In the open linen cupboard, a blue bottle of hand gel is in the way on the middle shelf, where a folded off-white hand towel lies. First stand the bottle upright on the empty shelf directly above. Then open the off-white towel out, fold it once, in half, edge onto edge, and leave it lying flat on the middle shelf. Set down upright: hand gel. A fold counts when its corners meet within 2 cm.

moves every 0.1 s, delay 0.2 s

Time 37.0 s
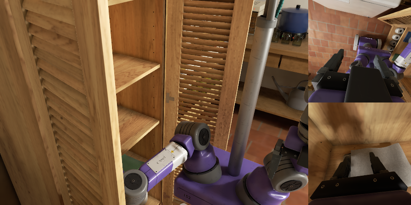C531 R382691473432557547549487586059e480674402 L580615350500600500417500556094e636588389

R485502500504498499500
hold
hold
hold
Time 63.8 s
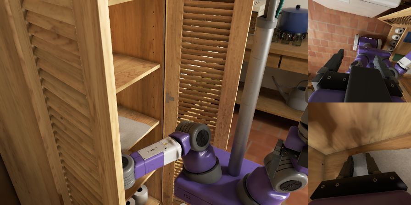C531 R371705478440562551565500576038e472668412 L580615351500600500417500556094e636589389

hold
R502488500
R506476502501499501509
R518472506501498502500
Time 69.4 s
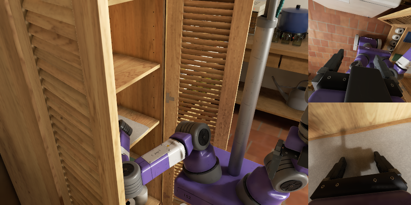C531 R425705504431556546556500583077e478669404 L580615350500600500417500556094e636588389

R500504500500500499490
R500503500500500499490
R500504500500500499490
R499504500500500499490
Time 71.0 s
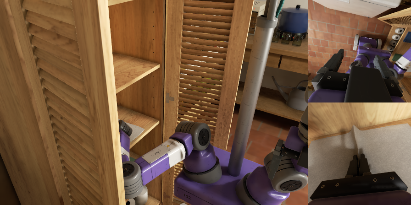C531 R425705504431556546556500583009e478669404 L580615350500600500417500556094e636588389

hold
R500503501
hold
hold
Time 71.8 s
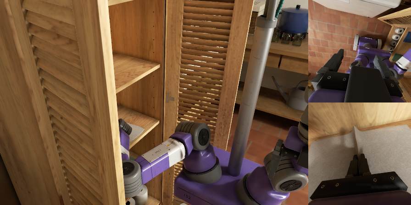C531 R425702504431556547556500583009e478667403 L580615351500600500417500556094e636588389

R490454483503499505500e515479486
R484458476504500506500e522486479
R480462469505501507500
R480467470505501507500
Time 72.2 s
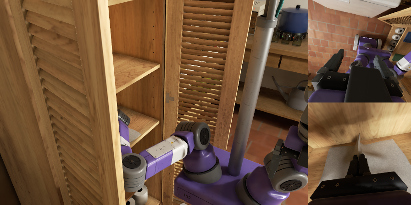C531 R422684499428551547555500584009e482656400 L580615351500600500417500556094e636588389

R493478489503500505500
R508488512502500503500
R519495529
R524499536e475503522
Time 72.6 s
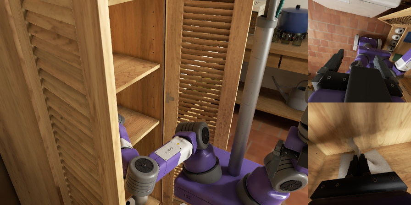C531 R418671493425542551556499583009e490653393 L580615350500600500417500556094e636588389

R526500539
R527500539
R527500539
R526500539e472494540
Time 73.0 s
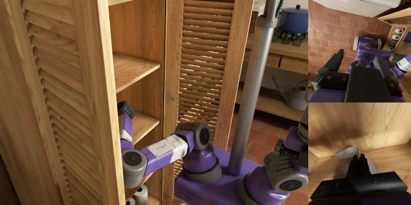C531 R429671509425542551556499583009e478652404 L580615351500600500417500556094e636588389

R526501539
R526504538
R525509536499500499500
R523515534497500497500
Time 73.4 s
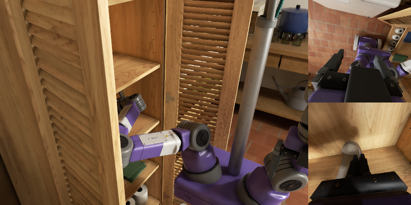C531 R439671524425542551556499583009e469650418 L580615351500600500417500556094e636588389

R521520531497500496500e486502546
R519523529497500496500e489507544
R518526526497500496500
R516528523497500496500
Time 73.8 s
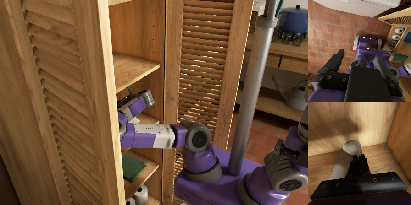C531 R448678539427546550556499583009e462648438 L580615351500600500417500556094e636588389

R514528520497500496500
R512528518498500496500
R511526516498500496500
R510524514498500497500
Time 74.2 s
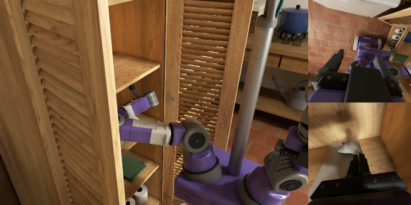C531 R455690548430553548556500583009e459652454 L580615351500600500417500556094e636588389

R508521512498500497500
R507518509498500497500
R504510505
R502503502
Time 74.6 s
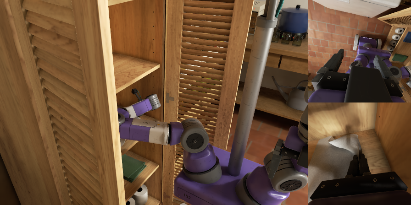C531 R459700554432557546556500583009e459657464 L580615351500600500417500556094e636588389

hold
hold
hold
hold
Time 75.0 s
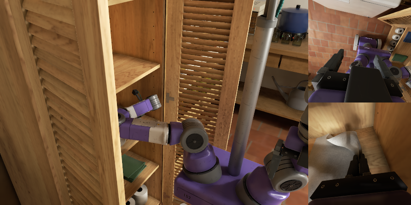C531 R459702555433558546556500583009e459658466 L580615351500600500417500556094e636588389

hold
hold
R500501500500500500532
hold
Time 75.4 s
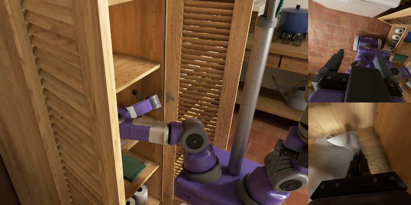C531 R459702555433558546556500583009e459658466 L580615350500600500417500556094e636588389

hold
R500500500
hold
hold
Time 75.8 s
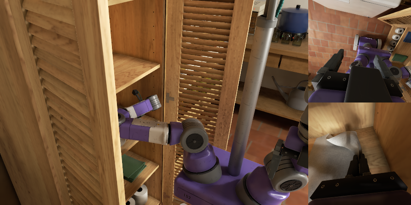C531 R459702555433558546556500583017e459658466 L580615350500600500417500556094e636588389

hold
hold
hold
hold
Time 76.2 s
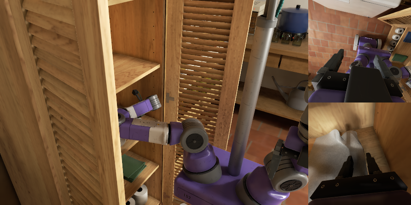C531 R459702555433558546556500583041e459658466 L580615351500600500417500556094e636588389

hold
hold
hold
R501488499500502500500e499496493
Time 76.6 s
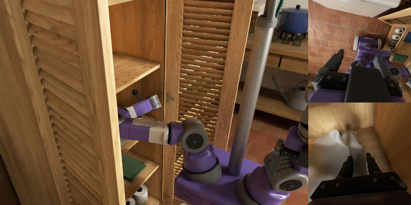C531 R459702555433558546556500583041e459658466 L580615351500600500417500556094e636588389

R501476496500505500504e499490485
R499468491500509501500
R495467487501513501519
R491477482500516500500
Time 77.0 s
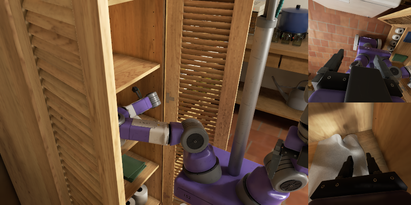C531 R460695554435558549560500580042e459657463 L580615351500600500417500556094e636588389

R488487479500518500515
R486493478500518500500e512502439
R485495477500518499514e517501444
R485496476500518499500e520498449
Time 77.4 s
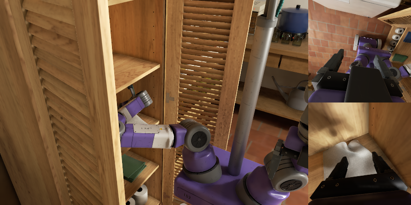C531 R455686545451558565580500560074e462651435 L580615350500600500417500556094e636588389

R487496477500517500507e521492458
R489497482500513500500e517490470
R492498488500509500500e511493483
R496499494
